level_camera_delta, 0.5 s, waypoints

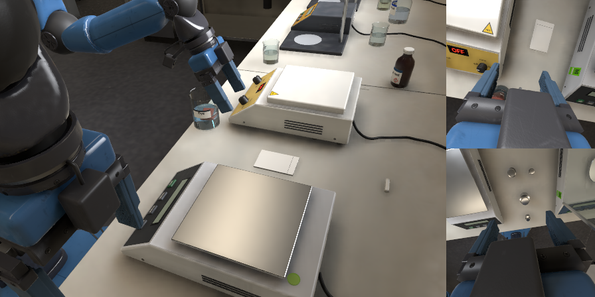R -144 274 174, 0 100 0, -39 0 -92, 94. L -11 391 646, 41 90 -14, -34 1 -94, 80. Camera 518, -5 64 76, 100 8 0

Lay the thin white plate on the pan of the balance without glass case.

R500500500 L572530426499504500500
